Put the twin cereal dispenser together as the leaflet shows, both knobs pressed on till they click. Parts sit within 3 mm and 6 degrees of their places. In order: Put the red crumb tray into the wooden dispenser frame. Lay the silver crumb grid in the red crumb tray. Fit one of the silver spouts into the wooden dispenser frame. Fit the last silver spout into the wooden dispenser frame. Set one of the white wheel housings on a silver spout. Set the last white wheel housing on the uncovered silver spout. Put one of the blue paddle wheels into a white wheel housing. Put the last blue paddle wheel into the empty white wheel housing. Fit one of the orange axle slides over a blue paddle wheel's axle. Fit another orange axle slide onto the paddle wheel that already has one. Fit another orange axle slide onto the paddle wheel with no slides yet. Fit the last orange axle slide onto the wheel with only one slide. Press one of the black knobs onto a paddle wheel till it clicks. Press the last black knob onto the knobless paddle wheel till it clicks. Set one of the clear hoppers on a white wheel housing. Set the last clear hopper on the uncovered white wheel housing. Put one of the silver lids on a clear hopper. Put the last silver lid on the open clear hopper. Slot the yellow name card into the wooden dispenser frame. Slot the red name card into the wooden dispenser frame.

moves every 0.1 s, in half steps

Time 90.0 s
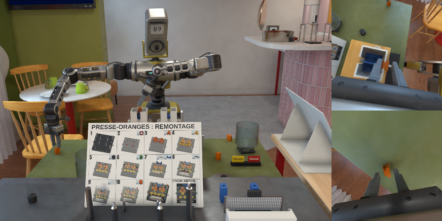C519 R342683637500600500583500444035e353595701 L459625646450587501503501600026e558569644

R501516502 L500482500
R501506502 L500494500
hold
R500500500500500500473
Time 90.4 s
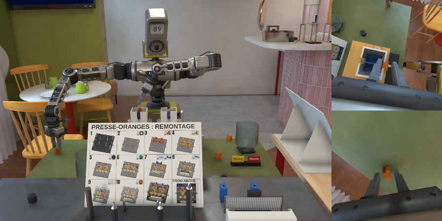C519 R342685637500600499583499445035e353595700 L459623646450587501503501600026e558568644

hold
hold
hold
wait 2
R499480498 L538492492499500493500
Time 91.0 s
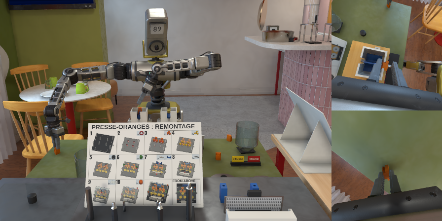C519 R342685637500600499583499445014e353595700 L459623646450587501503500600026e558568644

R503458497500502500500 L578484484498502486500e552488524
R531438490500512500500 L609480474496502480500e569486536
R564432480500524500500 L620486469498502476500e573492540
R592440469500530500500 L626492467496504474500e569500541
